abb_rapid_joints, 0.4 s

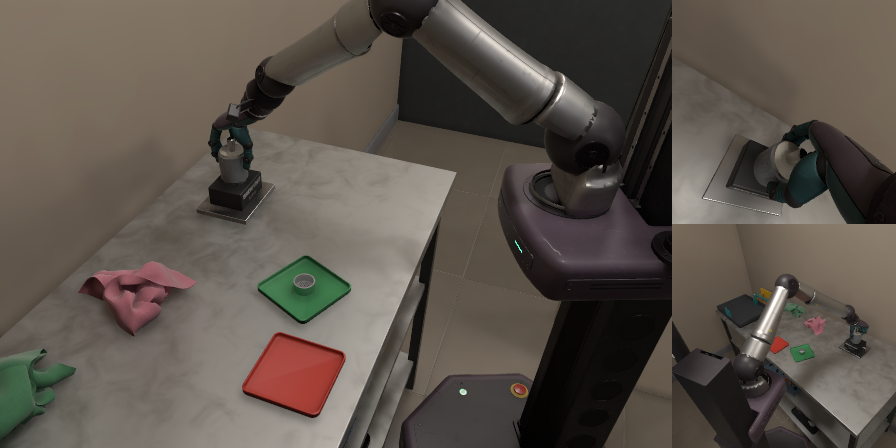R joints 8 56 -32 78 57 21 -35, 648 -297 108, -1 0 -100, 85 -53 -1, 51, tips 16 15 124, 23 82 126, 6 80 125, -10 42 56, -22 41 51. Torso joints 729. Base. Camera 482 784 766, -4 -79 -61, -100 4 2
MoveAbsJ [7.7,56.3,-31.9,78.0,57.1,20.8,-35.1], vmax, fine, tool0;
g_MoveTo 51.3;
Set_thumb [16.0,14.5,124.3];
Set_index [23.4,81.5,125.6];
Set_middle [5.6,80.0,125.2];
Set_ring [-9.6,41.6,56.3];
Set_little [-21.7,41.3,51.1];
Set_torso [729.5];
Set_base [0.0,0.0,0.0];

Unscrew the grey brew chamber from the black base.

MoveAbsJ [32.0,59.0,-6.7,63.8,52.8,45.3,-86.9], vmax, fine, tool0;
g_MoveTo 36.5;
Set_thumb [15.0,32.5,121.3];
Set_index [22.4,67.5,123.6];
Set_middle [5.7,68.5,123.0];
Set_ring [-10.6,43.6,55.3];
Set_little [-21.4,41.4,50.7];
Set_base [-0.2,0.3,0.0];
